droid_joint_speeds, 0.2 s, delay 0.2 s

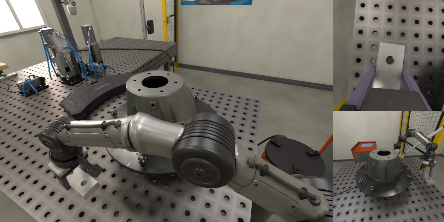R joints -53 43 12 52 -4 55 12, 410 515 111, 25 23 -94, 68 -73 0, 50. Camera 50 322 568, 77 -23 -60, -31 -95 -4

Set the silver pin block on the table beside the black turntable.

[0.01, 0.42, -0.06, -0.32, 0.04, -0.05, -0.07, 0.49]
